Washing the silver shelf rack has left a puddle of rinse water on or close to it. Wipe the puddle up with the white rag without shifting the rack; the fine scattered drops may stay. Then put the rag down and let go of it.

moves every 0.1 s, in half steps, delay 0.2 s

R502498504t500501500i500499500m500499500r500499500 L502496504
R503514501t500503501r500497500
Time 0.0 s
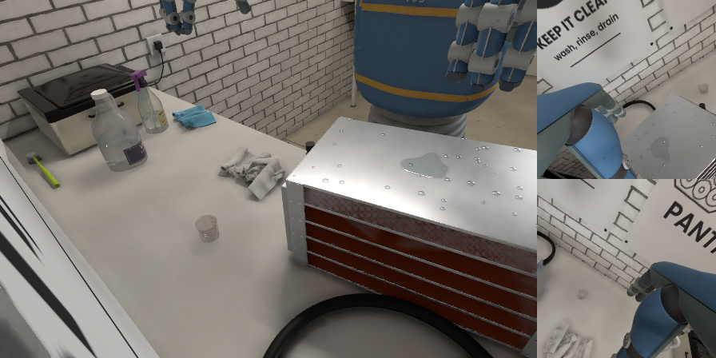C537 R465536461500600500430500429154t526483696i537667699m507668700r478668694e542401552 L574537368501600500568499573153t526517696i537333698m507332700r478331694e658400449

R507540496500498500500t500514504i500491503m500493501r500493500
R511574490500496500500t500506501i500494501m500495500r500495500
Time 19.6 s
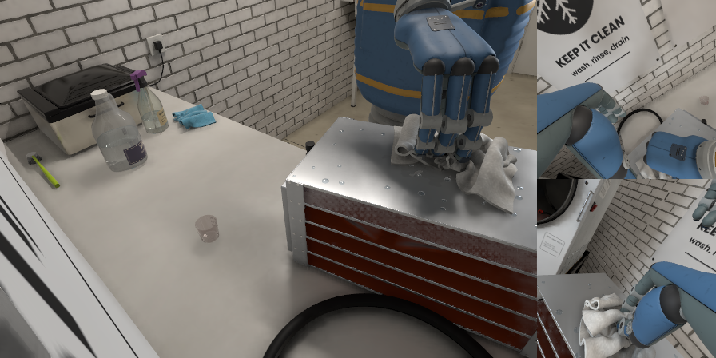C537 R569577369499595468497468405000t532567695i538598702m507578698r478581694e531446490 L574507369501600501568499573153t526517696i537333698m507332700r478331694e707449391

R444502535e450506521
R428502512
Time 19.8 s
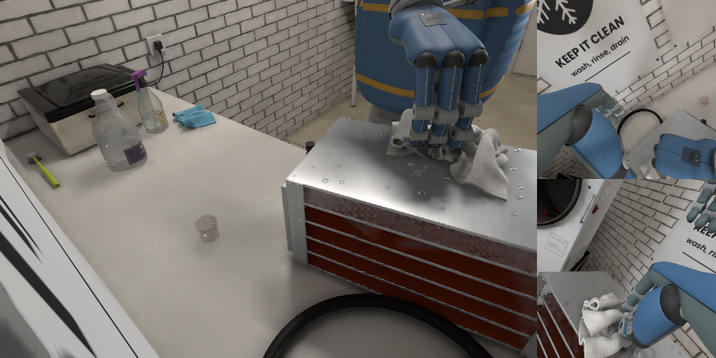C537 R568577376499594467497467406000t532567695i538598702m507578698r478581694e526445493 L574507369501600501568499573153t526517696i537333698m507332700r478331694e707449391

R420502493
R424502483
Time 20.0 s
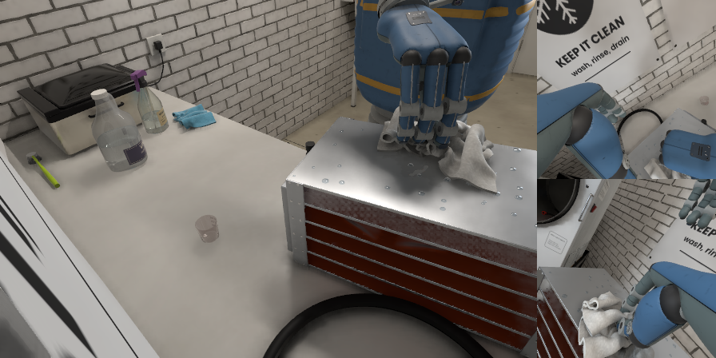C537 R563577379499595467497467406000t532567695i538598702m507578697r478581694e521445496 L574507369501600501568499573153t526517696i537333698m507332700r478331694e707449391

R434502468
R449500452
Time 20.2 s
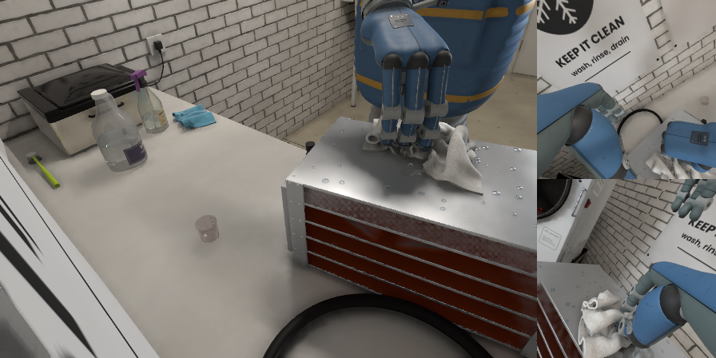C537 R556577377500595468497468405000t532567695i538598702m507578697r478581694e516445498 L574507369501600501568499573153t526517696i537333698m507332700r478331694e707449391

R475500438
R502502434
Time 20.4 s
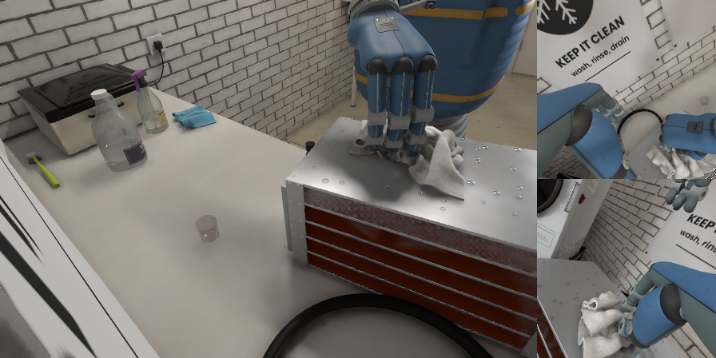C537 R550577374501595469497469405000t532567695i538598702m507578697r478581694e514447498 L574507369501600501568499573153t526517696i537333698m507332700r478331694e707449391

R532500439
R550500448
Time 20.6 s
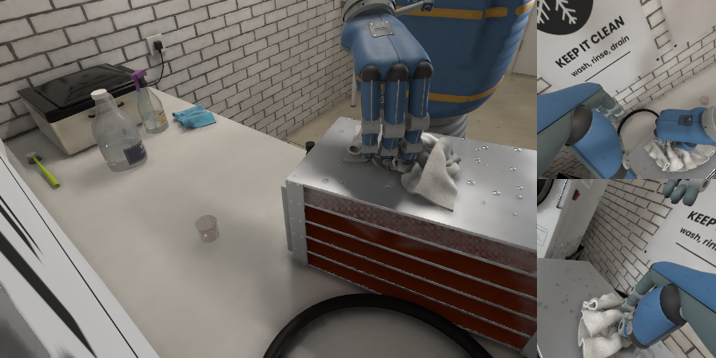C537 R548577368501595470497470405000t532567695i538598702m507578697r478581694e515448497 L574507369501600500568499573153t526517696i537333698m507332700r478331694e707449391

R566500462e565522456
R575502475e552524462
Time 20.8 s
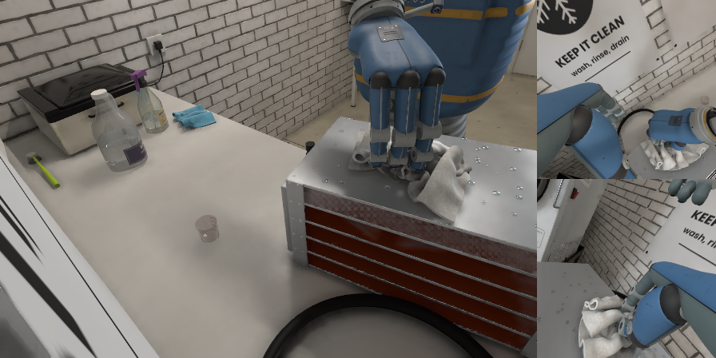C537 R551577362501595470497470405000t532567695i538598702m507578697r478581694e520449493 L574507369501600500568499573153t526517696i537333698m507332700r478331694e707449391

R580502498e525526474
R574502518e501526484
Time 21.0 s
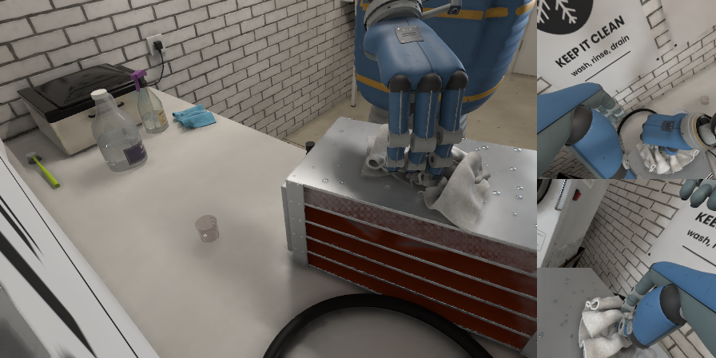C537 R557577358500595470497470405000t532567695i538598702m507578697r478581694e527450489 L574507369501600501568499573153t526517696i537333698m507332700r478331694e707449391

R561500545e485514497
R545500562e480502506
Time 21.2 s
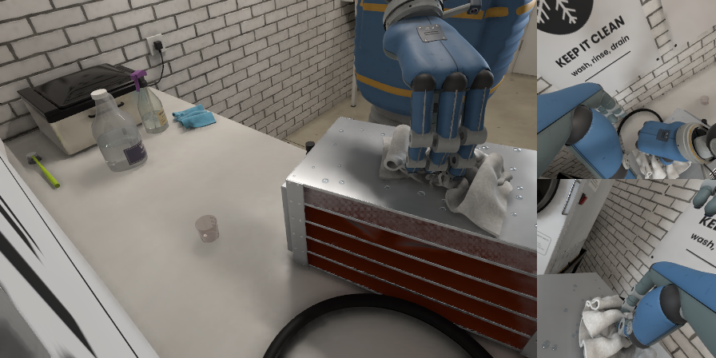C537 R564577357500595470497470405000t532567695i538598702m507578697r478581694e530451487 L574507369501600501568499573153t526517696i537333698m507332700r478331694e707449391

R529500575e475494513
R516502579
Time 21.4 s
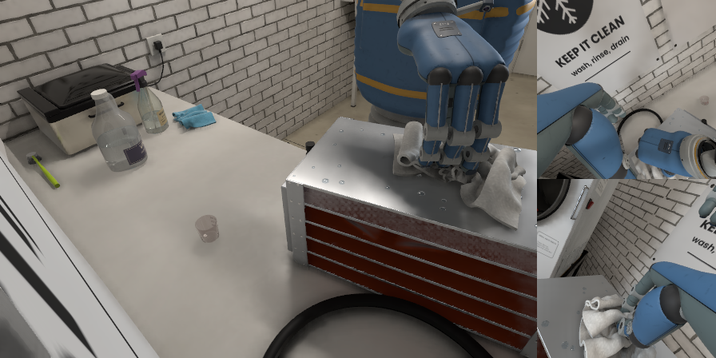C537 R569577361499595469497469405000t532567695i538598702m507578697r478581694e529451488 L574507369501600501568499573153t526517696i537333698m507332700r478331694e707449391

R495502579
R479504573
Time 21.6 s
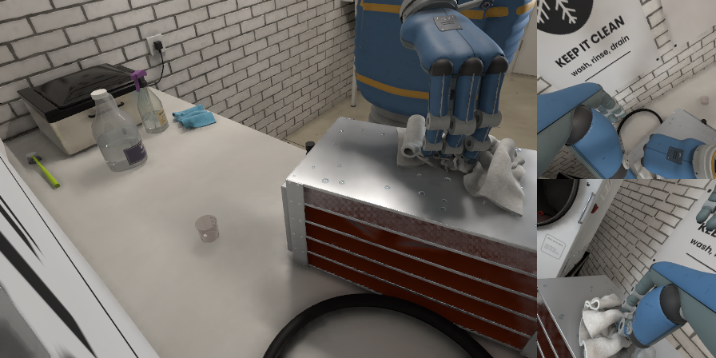C537 R572577368499595468497467405000t532567695i538598702m507578697r478581694e526450490 L574507369501600501568499573153t526517696i537333698m507332700r478331694e707449391

R457504553
R439502531
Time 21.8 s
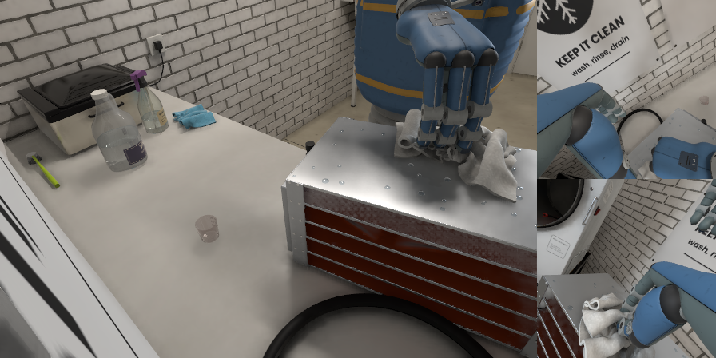C537 R571577375499594467497467406000t532567695i538598702m507578697r478581694e523448492 L574507369501600501568499573153t526517696i537333698m507332700r478331694e707449391

R427502506
R424502487
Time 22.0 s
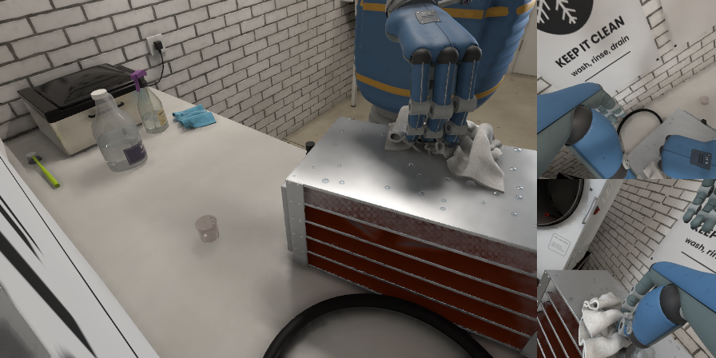C537 R567577379499594467497467406000t532567695i538598702m507578697r478581694e518448495 L574507369501600501568499573153t526517696i537333698m507332700r478331694e707449391

R429502467e478522500
R438500453
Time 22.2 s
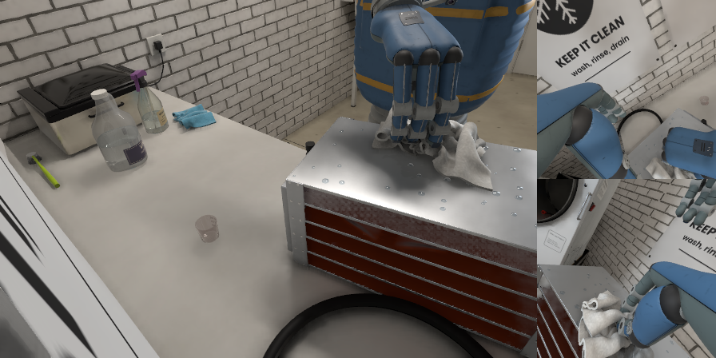C537 R561577379500595468497468405000t532567695i538598702m507578697r478581694e514448498 L574507369501600501568499573153t526517696i537333698m507332700r478331694e707449391

R464500442
R492500437
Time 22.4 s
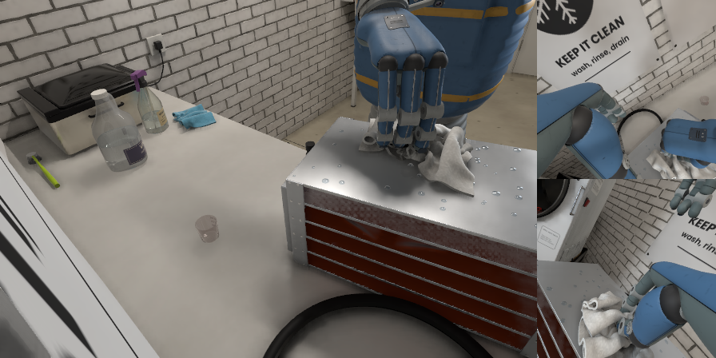C537 R554577376501595469497469405000t532567695i538598702m507578697r478581694e511449499 L574507369501600501568499573153t526517696i537333698m507332700r478331694e707449391

R526500442
R551500454
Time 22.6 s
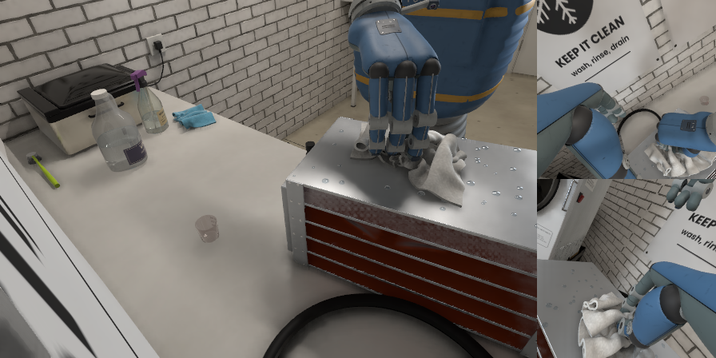C537 R551577370501595470497470405000t532567695i538598702m507578697r478581694e511450498 L574507369501600501568499573153t526517696i537333698m507332700r478331694e707449391

R568500479
R572500506
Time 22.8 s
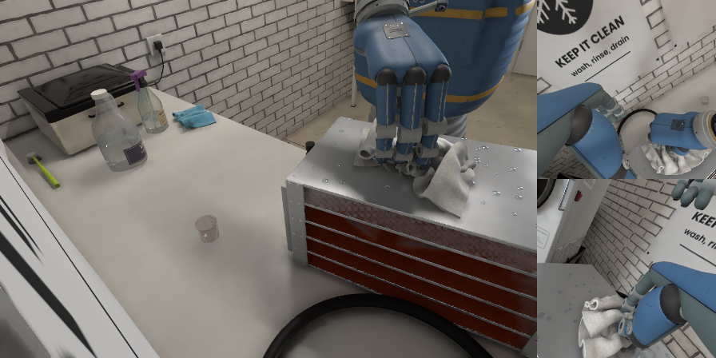C537 R553577364501595470497470405000t532567695i538598702m507578697r478581694e516451494 L574507369501600501568499573153t526517696i537333698m507332700r478331694e707449391

R555500537e510504493
R527500558
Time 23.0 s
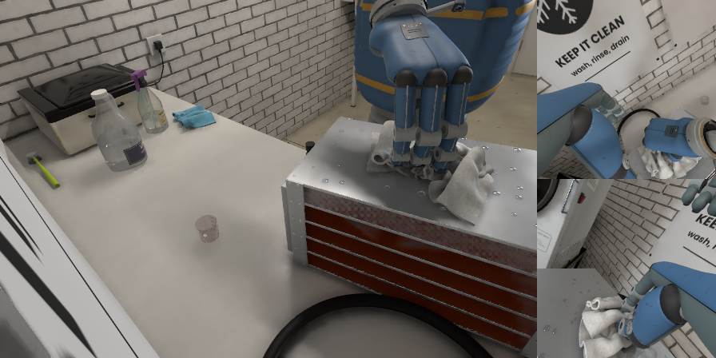C537 R560577362500595470497470405000t532567695i538598702m507578697r478581694e522451491 L574507369501600501568499573153t526517696i537333698m507332700r478331694e707449391

R489500553
R461498533
